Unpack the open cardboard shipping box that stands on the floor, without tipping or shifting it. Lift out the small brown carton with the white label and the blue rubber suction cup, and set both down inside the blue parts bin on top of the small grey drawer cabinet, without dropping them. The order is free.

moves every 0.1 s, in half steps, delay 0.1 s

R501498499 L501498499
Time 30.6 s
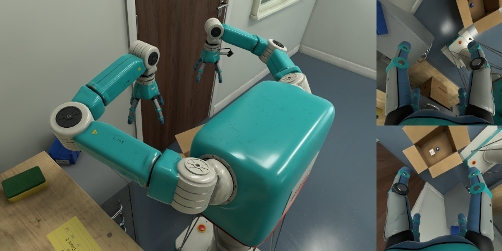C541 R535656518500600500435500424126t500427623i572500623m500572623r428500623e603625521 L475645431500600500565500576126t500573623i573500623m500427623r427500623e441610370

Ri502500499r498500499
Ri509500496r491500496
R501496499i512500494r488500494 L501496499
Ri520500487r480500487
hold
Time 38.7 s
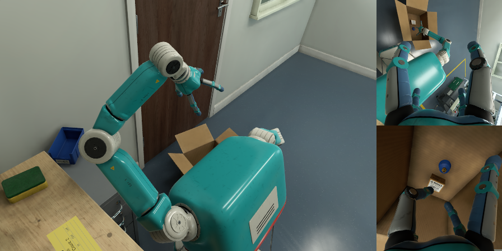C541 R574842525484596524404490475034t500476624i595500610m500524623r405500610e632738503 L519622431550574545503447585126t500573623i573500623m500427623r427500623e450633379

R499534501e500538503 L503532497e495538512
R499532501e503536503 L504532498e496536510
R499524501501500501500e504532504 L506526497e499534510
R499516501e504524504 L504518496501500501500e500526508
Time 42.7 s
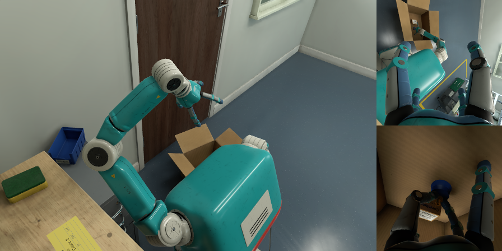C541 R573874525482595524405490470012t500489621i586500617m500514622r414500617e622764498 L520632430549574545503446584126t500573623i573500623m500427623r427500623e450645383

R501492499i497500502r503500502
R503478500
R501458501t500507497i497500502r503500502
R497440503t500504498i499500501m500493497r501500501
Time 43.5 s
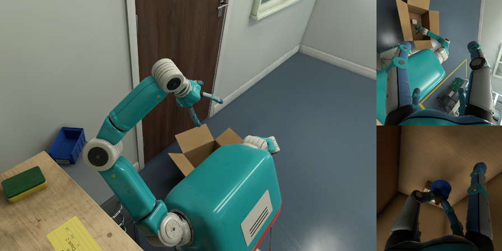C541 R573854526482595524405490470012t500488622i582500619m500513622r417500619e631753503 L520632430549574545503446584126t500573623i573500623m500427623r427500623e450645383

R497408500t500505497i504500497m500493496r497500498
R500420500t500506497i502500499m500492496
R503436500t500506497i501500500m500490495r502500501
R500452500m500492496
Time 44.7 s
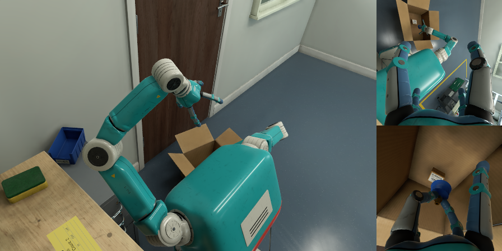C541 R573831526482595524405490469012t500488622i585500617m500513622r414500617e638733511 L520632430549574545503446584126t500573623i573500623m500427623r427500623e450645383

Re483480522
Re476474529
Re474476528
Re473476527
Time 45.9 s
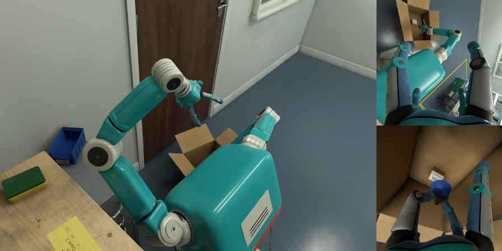C541 R573826525482595524405490469012t500488622i586500617m500513622r413500616e625719524 L520632430549574545503446584126t500573623i573500623m500427623r427500623e450645383

R487414494499496499500
R477404493497494500500
R464402489496490499500
R450408481496486496500
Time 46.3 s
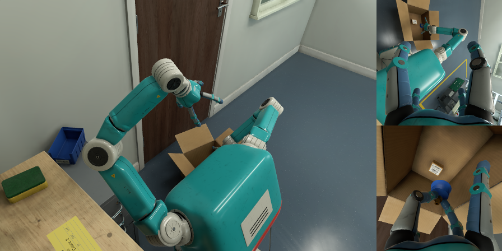C541 R569808524482596522406490466012t500488622i586500617m500513622r413500616e626704524 L520632430549574545503446584126t500573623i573500623m500427623r427500623e450645383

R434418472496482496500
R421432468493478496500
R410444465491476495500
R408452462493476496500
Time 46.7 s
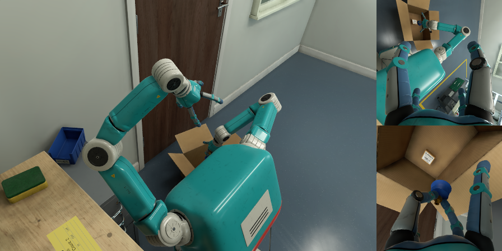C541 R551790517483598513413491451011t500488622i586500617m500513622r413500616e620701527 L520632430549574545503446584126t500573623i573500623m500427623r427500623e450645383

R409454461491476498500
R410454459493474499500e429546525
R413450459496474499500t500503499i503500498m500497499
R417446454494474500500
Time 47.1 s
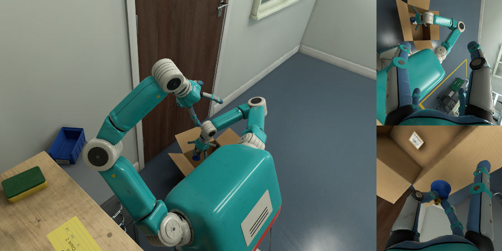C541 R531780508483598505424490435008t500490621i587500616m500511621r413500616e605711533 L520632430549574545503446584126t500573623i573500623m500427623r427500623e450645383

R421442453494476500500m500497499
R424440453496476502500t500498502i508500493m500502502r491500493
R427438453497474503500t500501502m500499502
R428434451496474504500
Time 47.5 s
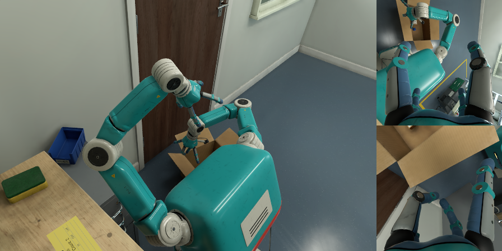C541 R516769498482598499436487424007t500490622i591500613m500511622r409500613e591715534 L520632430549574545503446584126t500573623i573500623m500427623r427500623e450645383

R428434451497476506500t500504501m500496501
R431434448497476506500t500505500m500495500
R435432447497474506500t500505500m500495500e416480486
R439430448499474507500t500502499m500497499
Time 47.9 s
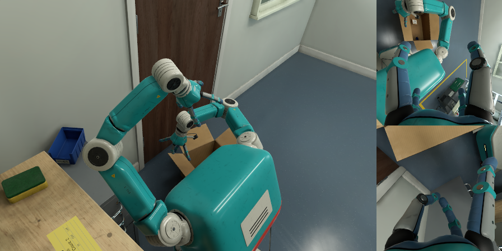C541 R498753486479597492455483412000t500495623i592500612m500507624r405500610e567713533 L520632430549574545503446584126t500573623i573500623m500427623r427500623e450645383

R441430449500476508500t500505497i503500497m500491495r500500499
R441430449498476509500t500509495i501500500m500486492r502500502
R441426446498476509500t500510494i497500502m500485491r505500504
R442422442499476510500i496500503m500486492r506500504
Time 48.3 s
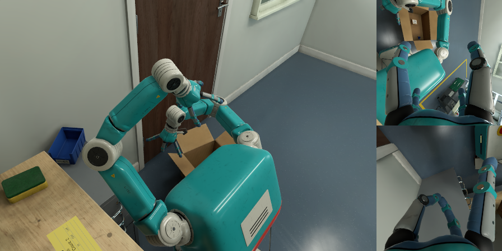C541 R485737474475596487473480406000t500496623i591500613m500505623r408500612e550707527 L520632430549574545503446584126t500573623i573500623m500427623r427500623e450645383

R445422442499476510500i495500504r506500504
R445422445499478510500t500509495i494500504r506500504
R446422446501478511500r506500504
R451420447499476513500r506500503
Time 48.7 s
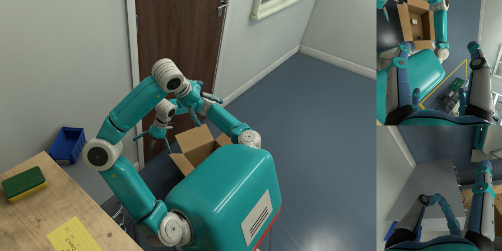C541 R474723463472594482490479403000t500496623i585500617m500505623r415500617e539701520 L520632430549574545503446584126t500573623i573500623m500427623r427500623e450645383

R451422447499478513500i496500502r505500503
R446426443499480513500i496500502r504500502
R436436442499482510500i496500502r504500502
R425454446499486507500i496500502
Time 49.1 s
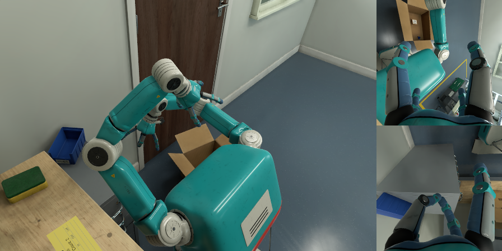C541 R460705450467591476510478403000t500496623i580500620m500505623r421500621e524690506 L520632430549574545503446584126t500573623i573500623m500427623r427500623e450645383

R415474450500490506500i496500502r503500501
R407490454e456476417
R413512459i497500501e462486420
R430538467500500503500e470506438
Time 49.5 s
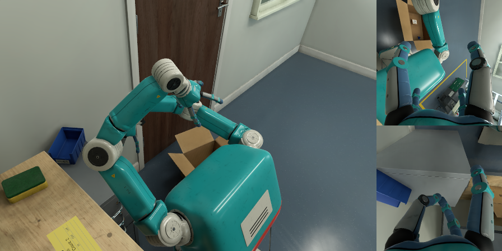C541 R442703440466591474515478404000t500496623i577500621m500505623r424500622e516685492 L520632430549574545503446584126t500573623i573500623m500427623r427500623e450645383

R451554477e481514464
R473556489e491518489
R490544493e497518503
R498532496
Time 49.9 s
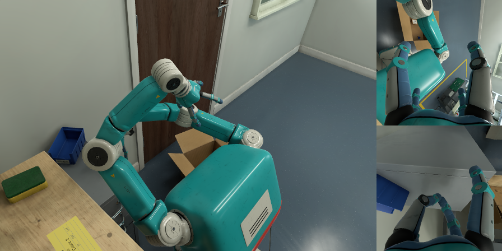C541 R433714436466590474515478404000t500496623i575500622m500505623r424500622e512687482 L520632430549574545503446584126t500573623i573500623m500427623r427500623e450645383

R500526500
R500520500
R500514500
hold
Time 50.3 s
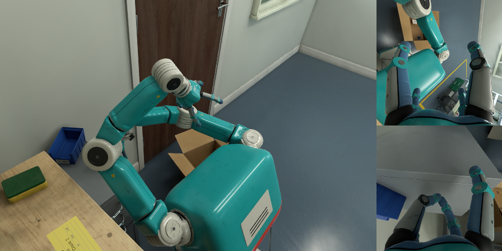C541 R433720436465590474515478404000t500496623i575500622m500505623r424500622e512691484 L520632430549574545503446584126t500573623i573500623m500427623r427500623e450644383

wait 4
R501496499
hold
hold
R504478501m500487492
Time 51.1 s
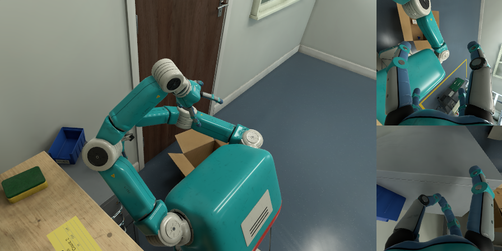C541 R433720436465590474515478404000t500496623i575500622m500505623r424500622e512691484 L520632430549574545503446584126t500573623i573500623m500427623r427500623e450644383

R509458505t500501498i505500498m500495496r496500498
R518442513501500499500t500484501i512500494m500514500r487500493
R531444520501502496500t500474501i515500491m500524500r485500491
R551482530501504493500t500475501m500529501r486500491
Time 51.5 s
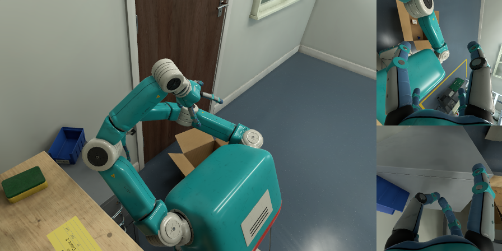C541 R437710439467591475514479403018t500483624i585500617m500514622r414500616e513686486 L520632430549574545503446584126t500573623i573500623m500427623r427500623e450644383

R571526540501506490500t500481500i511500492m500522501r490500493
R580550546501506487500t500490499i508500494r494500495e538532580
R580552543502506486500e542530573
R578554541502506486500r498500498e543532566
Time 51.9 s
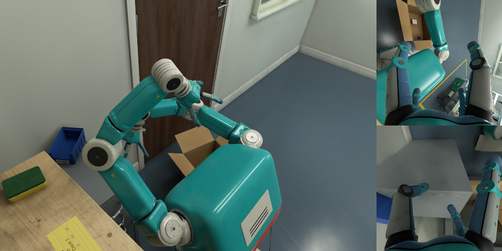C541 R451717447472593477509479403056t500465623i596500609m500535623r405500610e519690498 L520632430549574545503446584126t500573623i573500623m500427623r427500623e450645383

R578556541502506486500r497500497
R580554540501506487500
R583552537501506487500
R583552540502506486500r498500498
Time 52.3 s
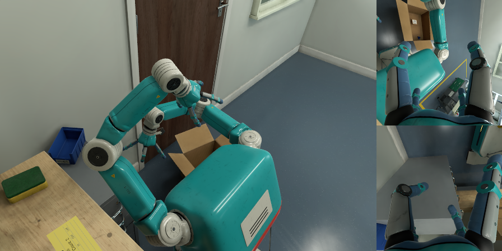C541 R471732457481596479501479402058t500464623i596500608m500536623r406500610e532700515 L520632430549574546503446584126t500573623i573500623m500427623r427500623e450645383

R580554543502506486500
R579554544502506486500
R580554543504506487500e566522541
R581552541504504487500r498500498e568518538
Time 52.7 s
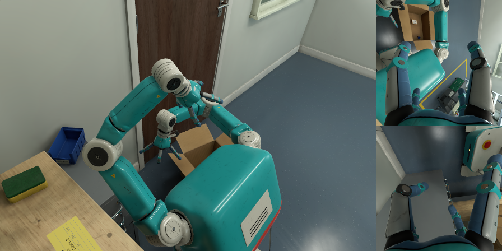C541 R487743466489598482495481402058t500464623i596500608m500536623r406500611e542705523 L520632430549574545503446584126t500573623i573500623m500427623r427500623e450645383

R581550541502506486500e571520535
R583552543502506486500e575520530
R584548544502506489500r498500498
R584546544502506489500
